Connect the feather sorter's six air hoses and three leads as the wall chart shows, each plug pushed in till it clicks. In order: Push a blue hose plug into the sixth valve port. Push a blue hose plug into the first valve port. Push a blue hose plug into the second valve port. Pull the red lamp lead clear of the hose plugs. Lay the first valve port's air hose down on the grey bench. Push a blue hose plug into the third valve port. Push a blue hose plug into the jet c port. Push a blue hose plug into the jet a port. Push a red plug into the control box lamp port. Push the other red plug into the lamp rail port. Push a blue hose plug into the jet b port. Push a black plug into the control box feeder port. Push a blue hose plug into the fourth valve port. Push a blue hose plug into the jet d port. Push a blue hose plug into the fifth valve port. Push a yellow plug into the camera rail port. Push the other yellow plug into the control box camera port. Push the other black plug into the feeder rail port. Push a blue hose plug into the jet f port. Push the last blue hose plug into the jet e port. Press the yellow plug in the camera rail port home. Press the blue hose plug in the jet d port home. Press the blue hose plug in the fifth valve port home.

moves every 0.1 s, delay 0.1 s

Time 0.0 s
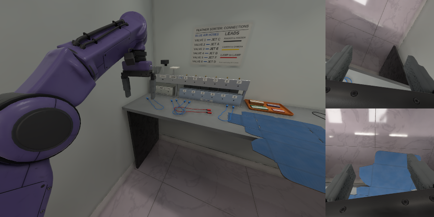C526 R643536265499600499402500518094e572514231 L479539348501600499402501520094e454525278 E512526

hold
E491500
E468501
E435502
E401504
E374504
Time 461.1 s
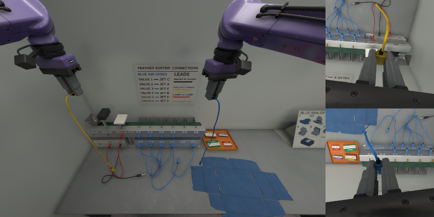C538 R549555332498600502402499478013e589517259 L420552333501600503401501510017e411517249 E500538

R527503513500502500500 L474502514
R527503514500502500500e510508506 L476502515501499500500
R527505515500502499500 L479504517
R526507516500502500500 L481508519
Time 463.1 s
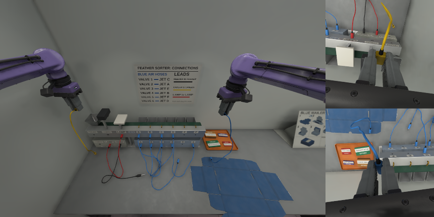C538 R576588345500600498401499484013e604531267 L398585348501600498400501505017e403529264 E500538

R499518475496501499500 L500519478495499500500
R497517475496501499500 L500517476495498500500
R497517474496501499500 L500517476495498500500
R496517474496501500500 L501517475495498500500
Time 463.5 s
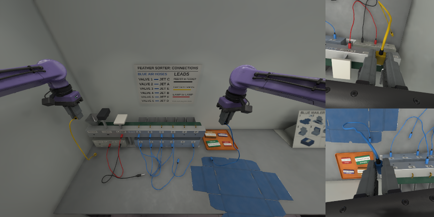C538 R575595337500600493401499486013e607531263 L398592341501600492400501503017e399530260 E500538

R496517474496501500500e509504492 L501517475495499500500
R495517475496501500500 L502516475495499500500
R494518476 L502516476495499500500
R494519477497501500500 L502516476496499500500
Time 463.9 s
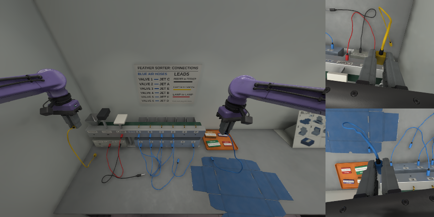C538 R574602327501599489401499487013e611532260 L398598332501599486400501501017e397529256 E500538

R493521479 L502517478497499500500e490502488
R492522482498501500500 L502519478
R490523485 L502521481
R490525488500501500500e504506503 L502523483499500500500
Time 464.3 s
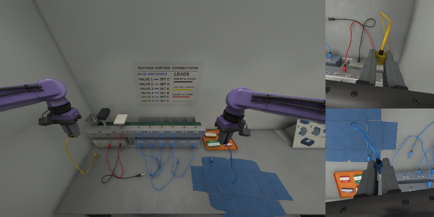C538 R572609319501599486401499488013e613533258 L399605324501598482400501500017e394529251 E500538

R489526489502501500500 L503524486500500500500
R488526490503501500500 L504524488
R487526490503501500500 L504525489502500500500
R487525491503501501500 L503526489503500500500e490508494
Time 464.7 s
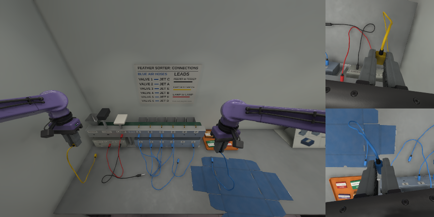C538 R568619315501599487401500489013e614534259 L400613318501598482400501500017e391531248 E500538

R486525492504501501500e501506507 L502527491503500500500
R486524494504501501500 L502526493504500500500
R487523496504501501500 L503524494504500500500
R489519498504501501500 L503520495504500500500
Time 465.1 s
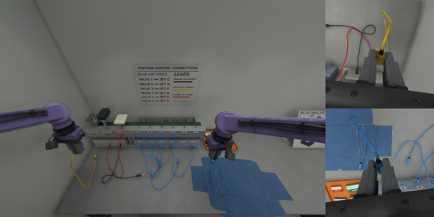C538 R563628312500600491400500490013e613536262 L401623315501599486400501500017e388534247 E500538

R492515498 L503515496
R494510498502500500500 L502511497502500500500
R497506498 L501507498
R498502499501500500500 Le496504498
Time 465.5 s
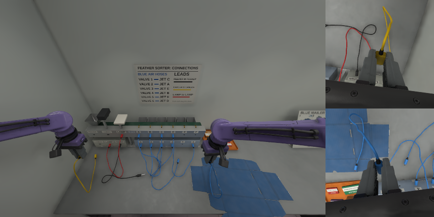C538 R559634311500600495400499491013e611536265 L402630313501599489400501500017e386535246 E500538

hold
hold
hold
R500501500 L501500501
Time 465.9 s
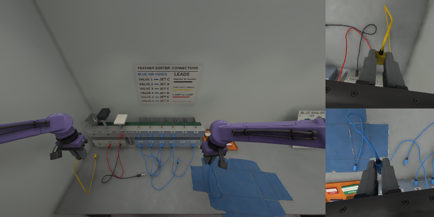C538 R559635311500600496400499491013e611536265 L402631313501599490400501500017e385536245 E500538

R499504501501500500500 L501502502501500500500
R497509502502501500500 L501505504502500500500
R493515504503501500500e495505511 L501508508504500500500
R490520506504501500500 L501511511505500500500
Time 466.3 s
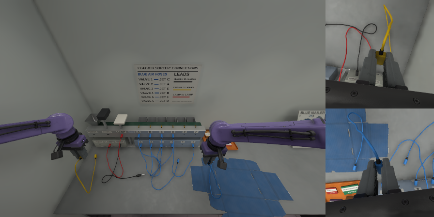C538 R558636311500600497400499492013e610536266 L403631314501600491400501500017e385537246 E500538

R489524508505500501500 L501513514506500500500
R489526509505501501500 L501515516507500500500
R489527510505501501500 L501515517507500500500
R489527511506501500500 L502515517507500500500
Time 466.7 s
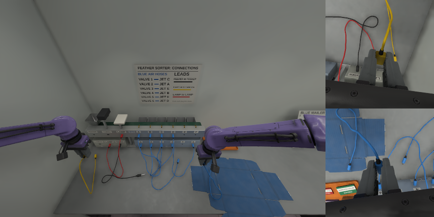C538 R555645314499600502400500492013e607538272 L403636318501600498400501500017e385539248 E500538

R489526513506501500500e484509521 L501514517507500500500
R489525513506501501500 L501514517507500499500
R488525514506501501500 L501514518508500499500e497510507
R489525516507501501500 L502513518508500500500
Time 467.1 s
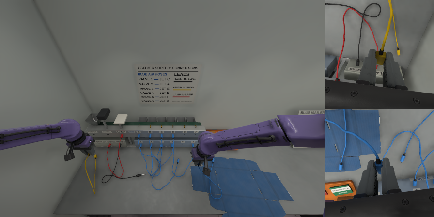C538 R551654318499600508400500494013e600541280 L403641324501600506400501500017e384541252 E500538

R489525517507500501500 L501513518507500500500
R491524519507500501500 L501511519507500500500
R493523520506501500500 L501511519507500500500
R495522521507501500500e486516515 L501510520507500500500e501508510
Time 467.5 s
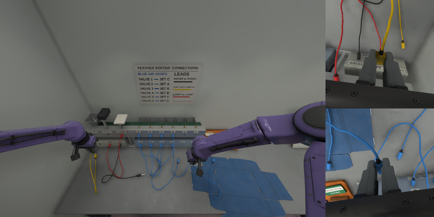C538 R547664324498599516400499494013e593545287 L404646331501599515400501500017e385544256 E500538

R495521523507501501500 L502510519507500500500
R496521524508501501500 L501509520507500500500
R496520526507501500500 L501509520507500500500
R496519526507501500500 L501508521507500500500
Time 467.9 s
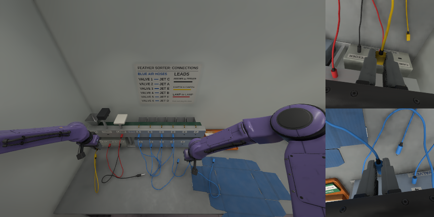C538 R544672332498597524400499496013e588552293 L404650338501597523400501500017e385547260 E500538

R496517528507500500500 L501508522507500500500
R496516528507500500500 L502508522507500500500e505507513
R497515528506500500500 L501507522506500500500
R497514529505501501500 L501506522505500500500
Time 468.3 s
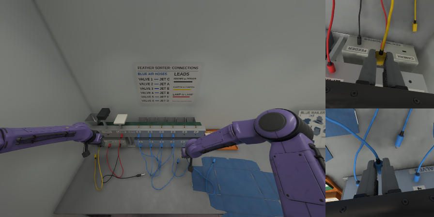C538 R543679342499595532400500496013e583559296 L404653346501595531400501500017e387549265 E500538

R497511530 L500504522504500500500
R497509530502500500500e492518506 L501504521
R498507527 L501502518
R499505522501500500500 L501501515
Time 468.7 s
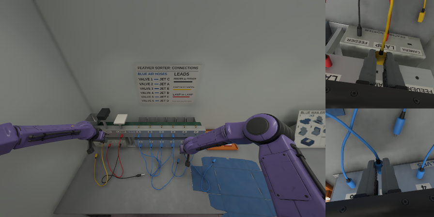C538 R541683352498593536400499497013e579565299 L404655354501593536400501500017e390552270 E500538

R499503517 L500500512
R499501512 L499500509
R499501507
R500500503
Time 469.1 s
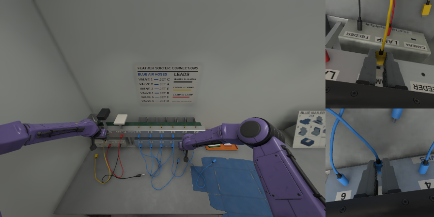C538 R541685359498593537400499497013e577570300 L404656359501593536400501500017e391554273 E500538

hold
hold
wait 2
L500499501e499502499
L501499503
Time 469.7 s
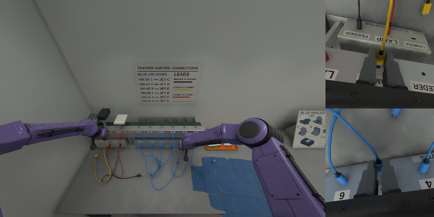C538 R541686360498593537400499497013e577570300 L404656360501593536400501500017e391554274 E500538

L501498503
L501498503
hold
hold
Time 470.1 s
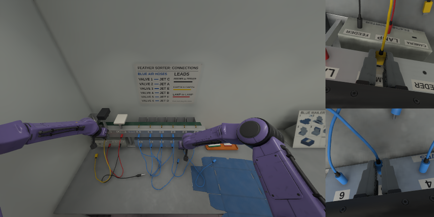C538 R541685360498593537400499497013e577570300 L405655361501593536400501500017e391554274 E500538

L500500500
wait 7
L500500501
L500501502
L500501503
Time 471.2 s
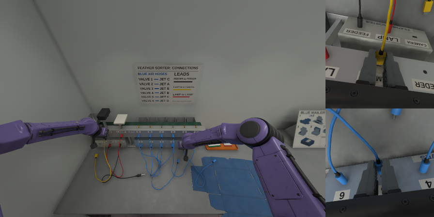C538 R541685360498593537400499497013e577570300 L405655361501593536400501500017e391555274 E500538

L500500503
L500500503
L500500504
L500500504
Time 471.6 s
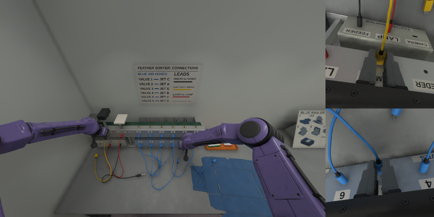C538 R541685360498593537400499497013e577570300 L404655362500593536400501500017e392555275 E500538

L500500505
hold
hold
hold
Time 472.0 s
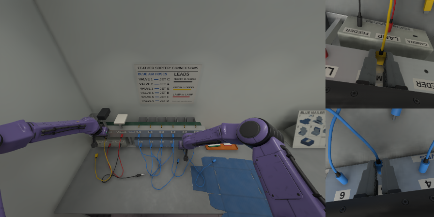C538 R541685360498593537400499497013e577570301 L405655363501594535400501500017e392556276 E500538

L500501505
L500501506
hold
L500500507
L500500508
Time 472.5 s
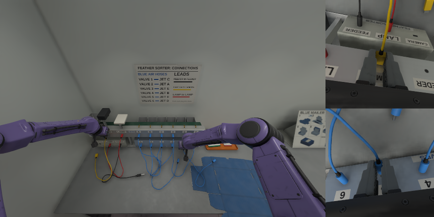C538 R541685361498593537400499497013e577570301 L405655363500594535400500500017e392556276 E500538

L500500508
L500500508
L500500508
hold
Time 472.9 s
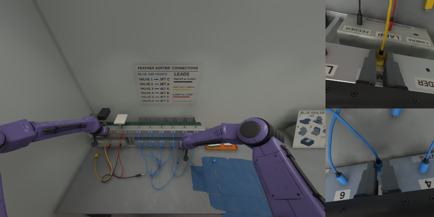C538 R541685360498593537400499497013e577570301 L405655364500594535400500500017e392556277 E500538

hold
hold
L500500505
L500500503
L500500501
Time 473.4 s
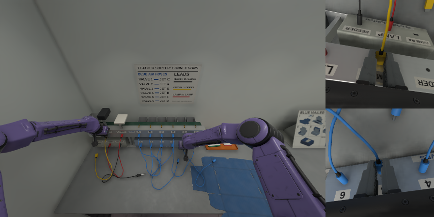C538 R541685360498593537400499497013e577570301 L405655364500594535400500500017e393557277 E500538

L500500499
L500500498
L501500496
hold
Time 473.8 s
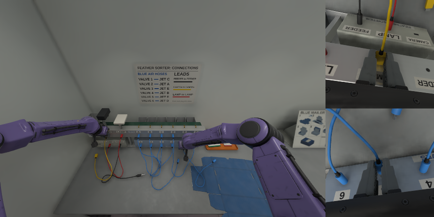C538 R541685360498593537400499497013e577570300 L404655363500593536400501500017e392556275 E500538

L501500496500500500500
hold
hold
hold
R500499501
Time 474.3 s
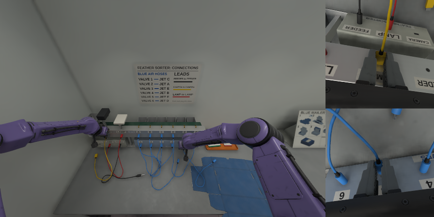C538 R541685360498593537400499497013e578570300 L405655363500593537400500500017e392555275 E500538

R500498502
R499498503
R499498502
hold
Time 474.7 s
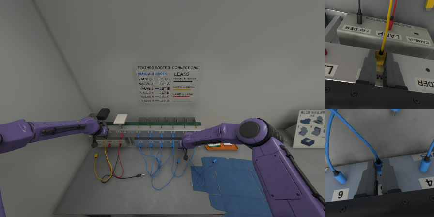C538 R541685361498593537400499497013e577570300 L405655363500593537400500500017e392555275 E500538

hold
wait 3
R500498498
hold
hold
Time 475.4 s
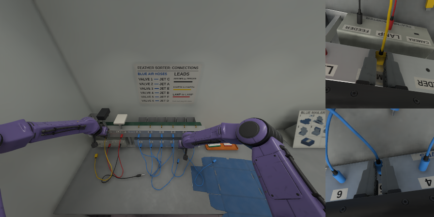C538 R540685361498593537400499497013e577570300 L405655363500593537400500500017e392555275 E500538

hold
R501499499
hold
hold
R501499499
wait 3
R500499500
R501499501
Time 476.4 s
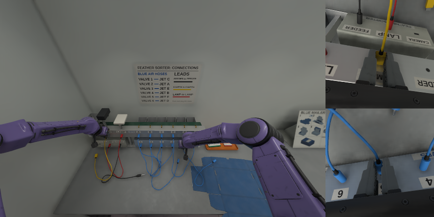C538 R541685361498593537400499497013e577570300 L405655363500593537400500500017e392555275 E500538

R501499502
R501499502
R500499503
R500498503
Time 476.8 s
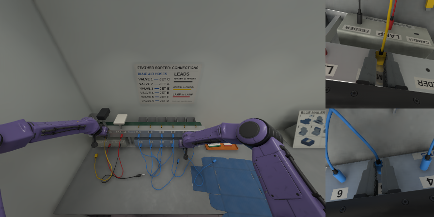C538 R541685362498593536400499497013e577571300 L405655363500593537400500500017e392555275 E500538

R500498504
R500498504
hold
hold
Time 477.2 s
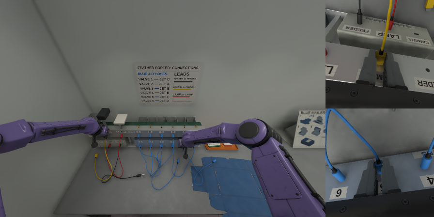C538 R541685363498593536400499497013e577571300 L405655363500593537400500500017e392555275 E500538

R501499504
R501499505
R501499505
R501499506
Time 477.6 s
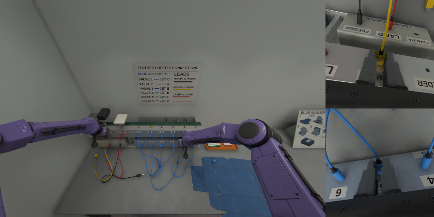C538 R541685363498593536400499497013e577572300 L405655363500593537400500500017e392555275 E500538

R501499507
R501499508
R501499507
R501498506
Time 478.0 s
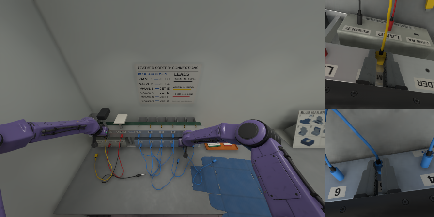C538 R541685364498593536400499497013e577572300 L405655363500593537400500500017e392555275 E500538

R501498506
hold
hold
R501498504
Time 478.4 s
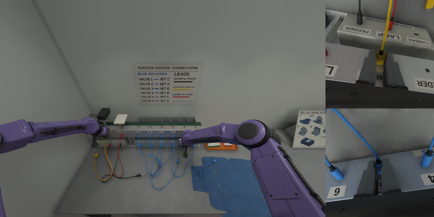C538 R541685365498594535400499497013e577573301 L405655363500593537400500500017e392555275 E500538

R501499502
R501498500
R501498498
R501498496
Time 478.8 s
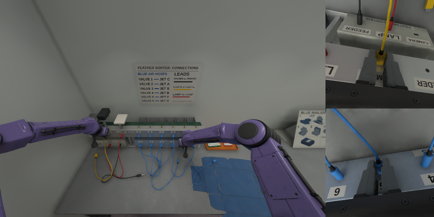C538 R541685364498593536400499497013e577572300 L405655363500593537400500500017e392555275 E500538

R501498494
hold
hold
hold
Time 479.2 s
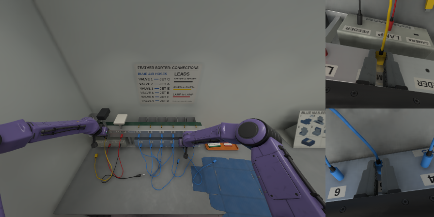C538 R541685363498593537400499497013e577571300 L405655362500593537400501500017e392555274 E500538

R501498496 L500500499
R501498498500500500514 L500500500500500500514
R501498498500500499513 L500500500500500500513
hold
R499501500
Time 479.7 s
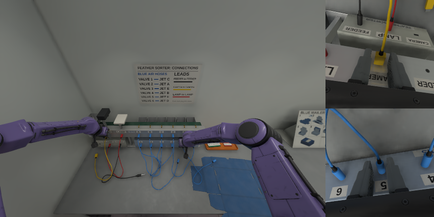C538 R541684364498593537400499497026e577571301 L405655363500593537400501500031e392555276 E500538

R500500500 L500499501
R499495497 L500495498
R499488493 L500489494e495495492
R500479488e509481495 L500483491
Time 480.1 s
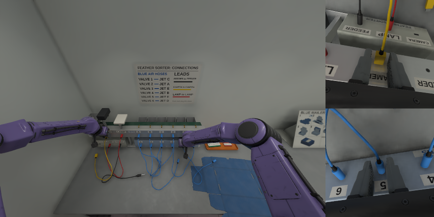C538 R541684363499593537400500497026e577570300 L405655363501593537400501500030e392555275 E500538

R504475485500502500500 L499480489
R514477482500506500500 L493484486500498500500
R526484480499510500500 L486493482499497500500
R536490480499513500500 L479502480499495500500
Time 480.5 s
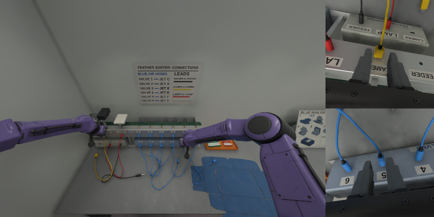C538 R542676359499593537400500499026e580562298 L404648359500593537400501499030e390551270 E500538

R540493482499516500500e521485490 L475505480499495500500e487501484
R541496483499517500500 L473507483499494500500
R542498484499518500500 L473509484499493500500
R539499484500519499500 L473513486500493501500
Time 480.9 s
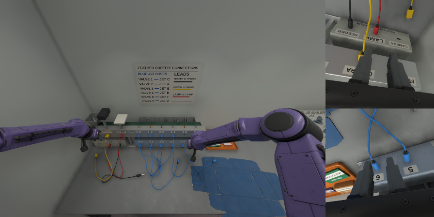C538 R556673352506593536402499518026e587556294 L396650352498593536400501493030e385551264 E500538

R535500485500519499500 L473515487500493501500e492507492
R531501485500519499500 L476520488500494500500
R529502484499518500500e512498494 L479525489500495500500
R526503484500518500500 L483528491500495500500
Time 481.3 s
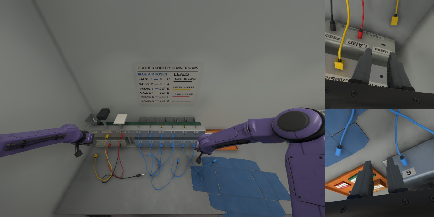C538 R569673346515593533409500540026e591553292 L386655347495593535401500484030e382553261 E500538

R525505484500518500500 L486528493500496500500
R524507486500519500500 L489529496500496500500
R523508488500519500500 L490531498
R522510490499519500500 L492532499500498500500e504517514
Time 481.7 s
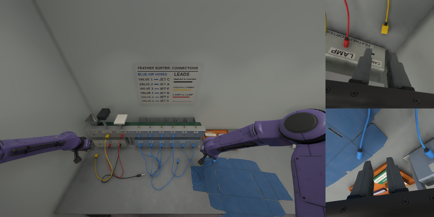C538 R579675340522593529420500560026e595553290 L380666344493593535402501479030e382558263 E500538

R522512492499518500500 L494532500
R524515495500518499500 L496532502
R523518498500518499503e503516504 L498531503
R519522501500515500500 L499527503
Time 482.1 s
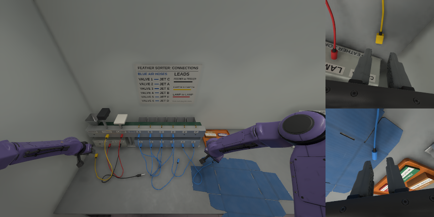C538 R587679337528593523437500577026e596555291 L378678344493594535403501477030e384564269 E500538

R514524504500511500500 L499523503
R509521504500507500500 L500517503
R506516503500504500500 L500514502
R503508502500502500500
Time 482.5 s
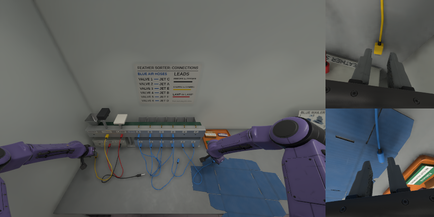C538 R592687338532593518450500587029e595563293 L377687345492594534403500477030e386570273 E500538

R502503501501501500504 L500503500
R500500500 Le500500500
R500500499500500500497
hold
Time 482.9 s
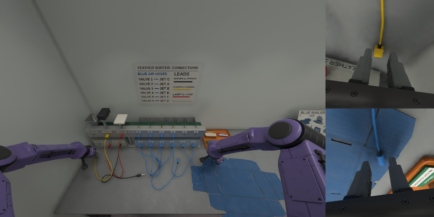C538 R593689338532593518452500588033e595565294 L378688346492593535403501477030e386572274 E500538

hold
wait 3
R500500500
R500500501
hold
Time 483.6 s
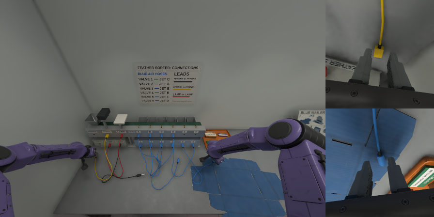C538 R593689338532593517452500588030e595565294 L378688346492593535403501477030e386572274 E500538

hold
hold
L500502501500499500503
L500505502
L500508504500498501496
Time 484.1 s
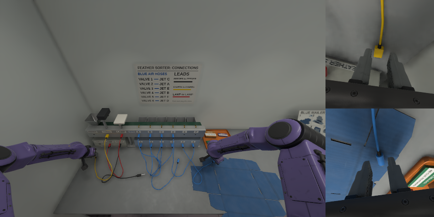C538 R593689339532593517452500588030e595565294 L378689346492593535403501477032e386572274 E500538

L499510505500498501500
L499510506501498501500
L500510505501498500500
R500500500 L500508504
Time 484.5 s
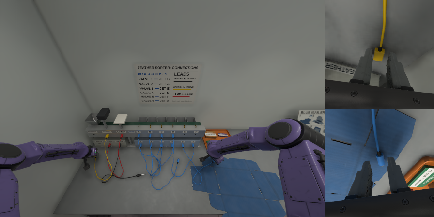C538 R593689338532593517452500588030e595565294 L377692347491593535403500475028e389575277 E500538

L500506503500499500500
hold
hold
hold
